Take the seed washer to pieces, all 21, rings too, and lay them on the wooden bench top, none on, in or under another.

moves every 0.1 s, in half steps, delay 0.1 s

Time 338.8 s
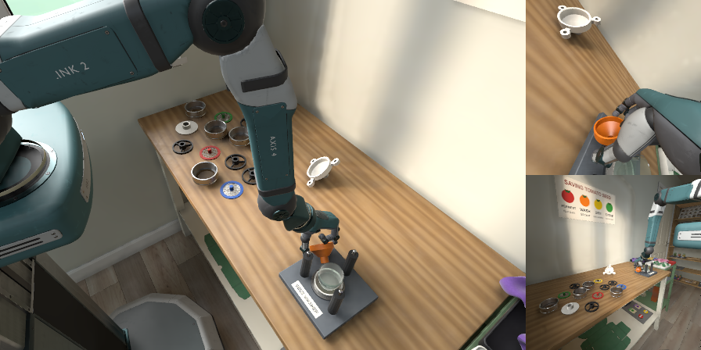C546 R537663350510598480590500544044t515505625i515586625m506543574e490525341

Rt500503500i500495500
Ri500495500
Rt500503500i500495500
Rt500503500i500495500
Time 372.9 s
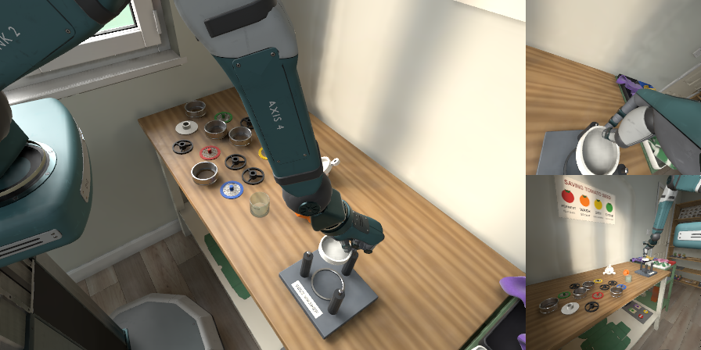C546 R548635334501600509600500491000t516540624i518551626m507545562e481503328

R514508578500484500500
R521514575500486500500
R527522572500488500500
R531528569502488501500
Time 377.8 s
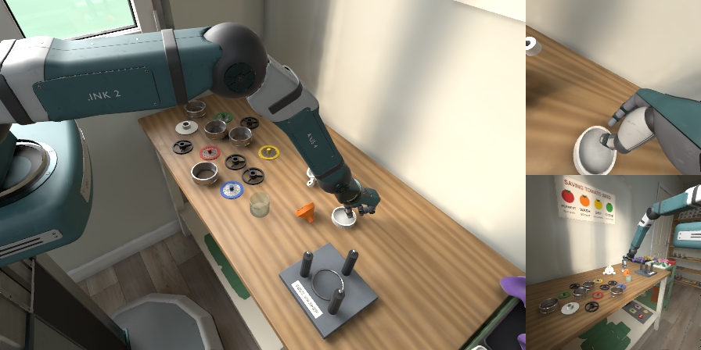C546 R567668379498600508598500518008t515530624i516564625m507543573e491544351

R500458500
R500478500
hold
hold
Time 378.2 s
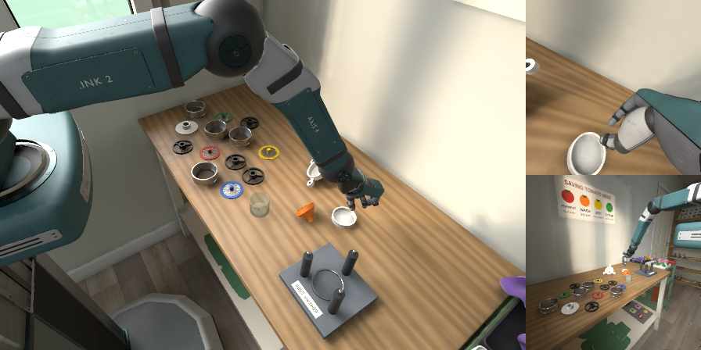C546 R567660379499600508598500518008t515530624i516564625m507543574e490537351

hold
R495488497t500490500i500510500
R489474492t500489500i500511500
R482458488500502500500
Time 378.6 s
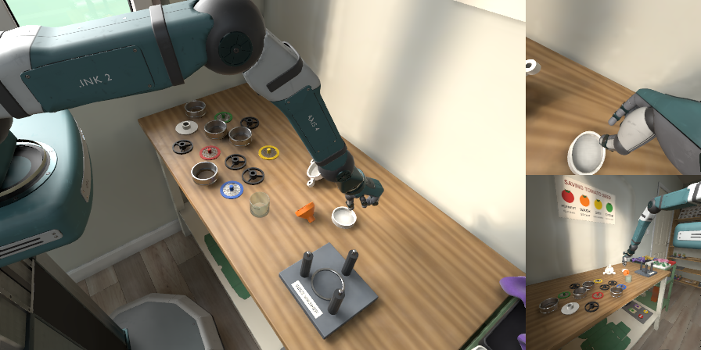C546 R566659379499600508598500518015t515526624i516569625m507543574e490536351

R475448484
R465440476502504501500
R458440468504508500500
R457452461507514499500
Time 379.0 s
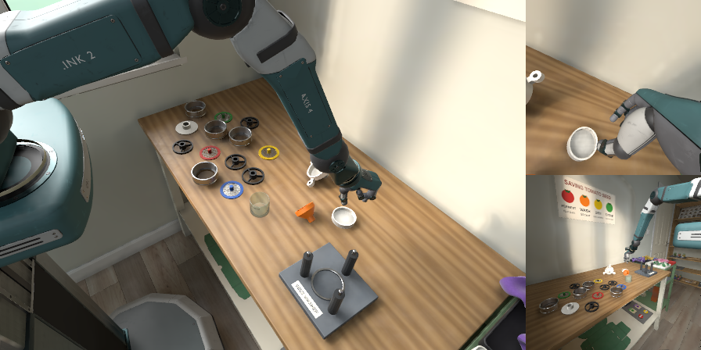C546 R560648375499600509599499515024t515520624i516574625m507543574e487524349

R458468456510518499500
R459480455513522498500
R457486454514524499500
R457488454514524499500
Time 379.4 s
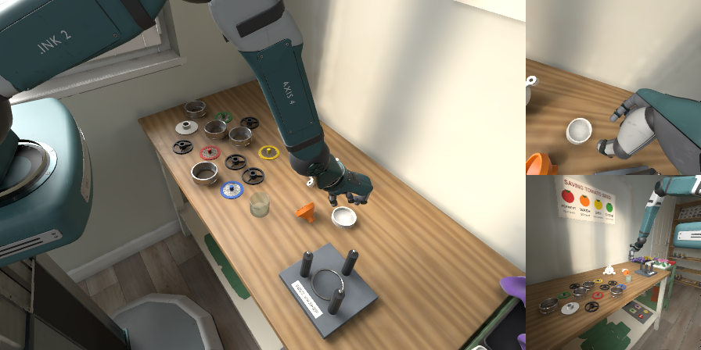C546 R551641366503598517600497501024t515519624i516574625m507543574e484512345

R456488456514524499500
R456490456514524499500
R458490456514524499500
R458492456515524497500
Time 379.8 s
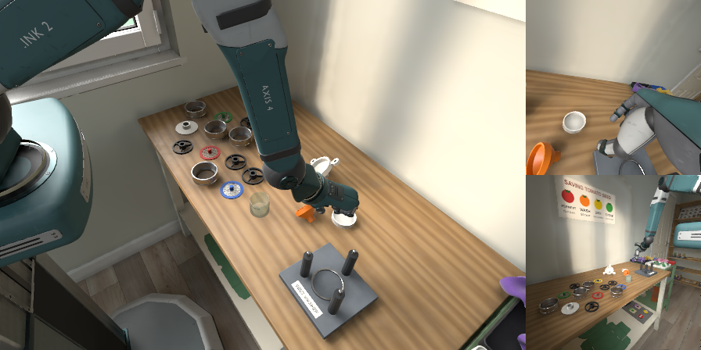C546 R542639358508596527599496484024t515519624i516574625m507543574e482507340

R460494453514524496500
R464498449514524496500
R468502446514526499500
R469506444514528499500
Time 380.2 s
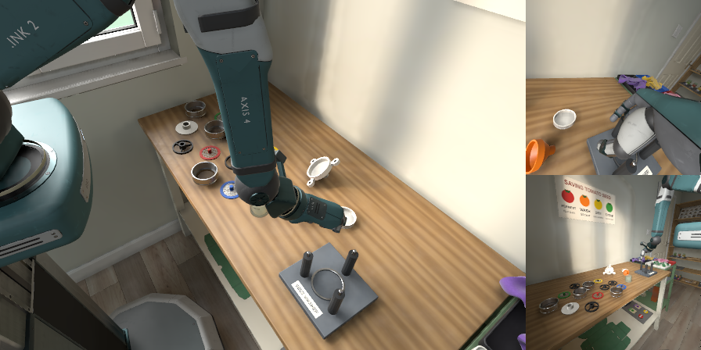C546 R534637348516592535594496466024t515519624i516574625m507543574e481505335

R471508444515528497500
R476508448514524496500
R480506457511520497500
R485504469507514499500
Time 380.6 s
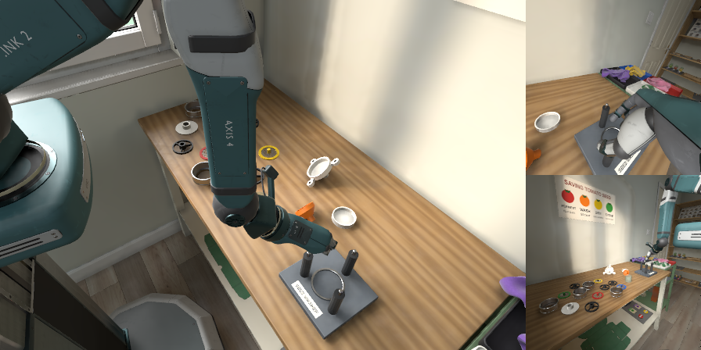C546 R529639338525588540586499449024t515519624i516574625m507543574e483506329

R489504478504510500500
R495502488
R498500495501502498500
hold
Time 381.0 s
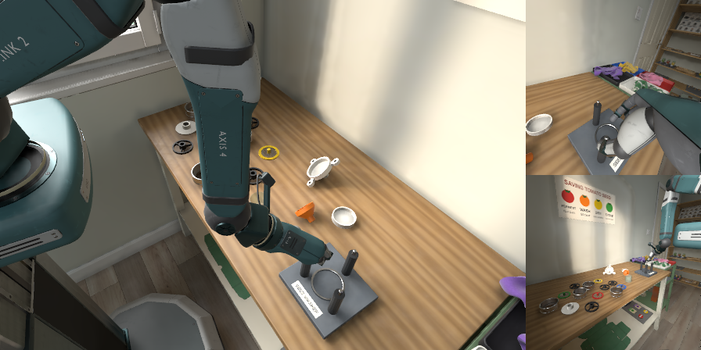C546 R527639334528587541583500444024t515519624i516574625m507543574e483507326

hold
Rm499495501
Rm499500506
Rm499503509
Rm499504509
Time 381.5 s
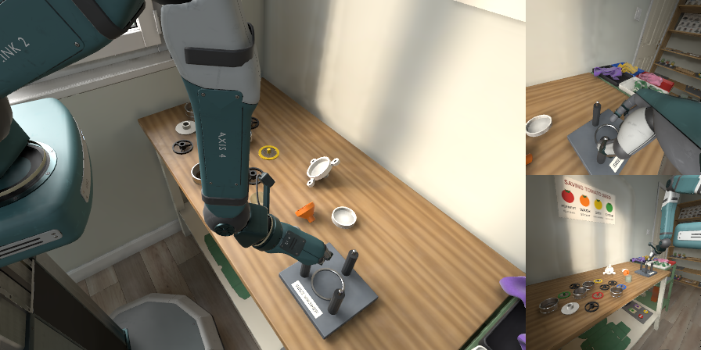C546 R527639334529586541583500444023t515519624i516574625m506540576e483507326

Rm499504509
Rm500505509
Rm500506509
Ri499499500m500507509
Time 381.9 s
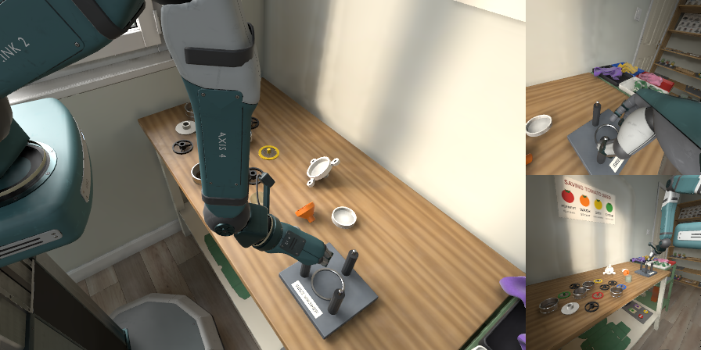C546 R527639334529586541583500444026t515519624i516575625m505546588e483507326

Rm500508508
Rm500508508
Rm500509508
Rm500510507
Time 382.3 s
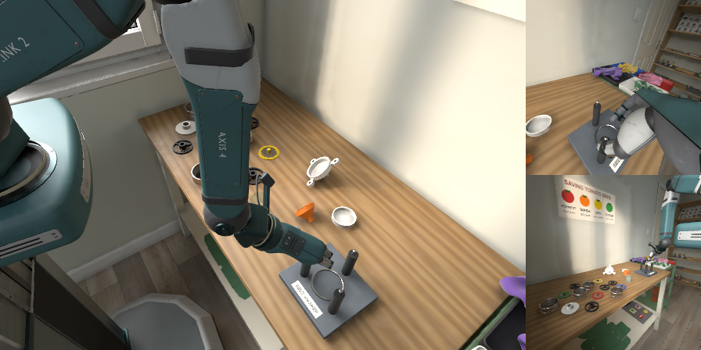C546 R527639334529586541583500444031t515519624i516574625m505555600e483507326

Rm500510507
Rm500511506
Rm500512506
Rm500512505
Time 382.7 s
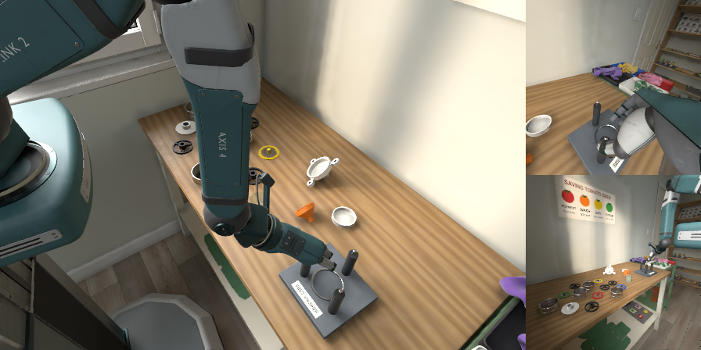C546 R527639334529586541583500444036t515519624i516575626m505567609e483507326

Rm500509504
Rm500506504
R500504500m500504503
R500510500m500504503
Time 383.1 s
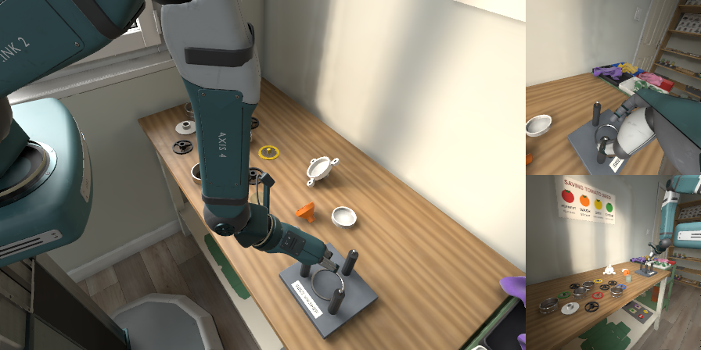C546 R527639334529586541583500444042t515519624i515574625m504579615e483507326

R500518500m500504503
R500522500m500504503
R500526500m500504503
R498532499m500504503
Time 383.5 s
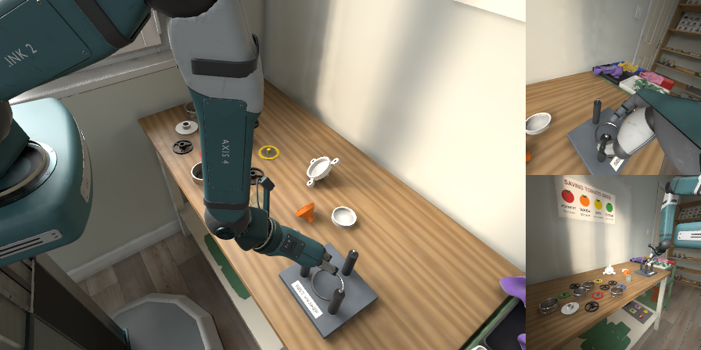C546 R527642334529586541583500444045t515519624i515574625m504585619e485510326

R500534500m500504503
R500534500m500504502
R498534499m500504502
R498534499m500505502
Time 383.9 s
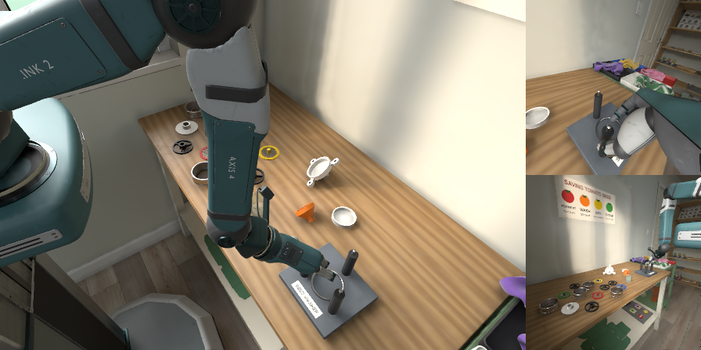C546 R527649334528586541583500444048t515519624i515574625m504590623e488517326

R500534500m500504502
R502534501m500503501
R500530500
R498524499
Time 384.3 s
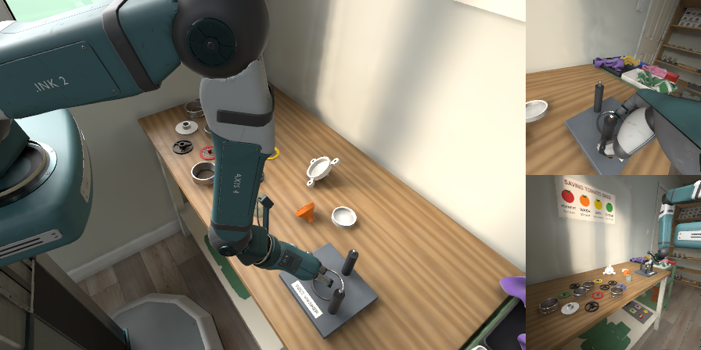C546 R527657334528586542583500444051t515519624i515574625m504595625e491526326

R498518499
R501514498
hold
hold
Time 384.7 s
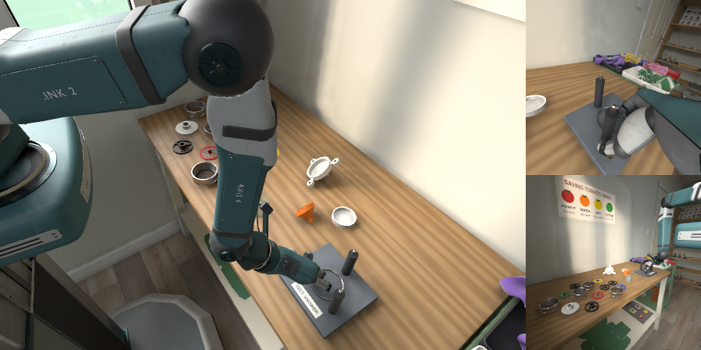C546 R527660334529586542583500444051t515519624i515574625m504596625e492529326

hold
R500504500500500504500
R500510500500500509500
R501512498500500509500
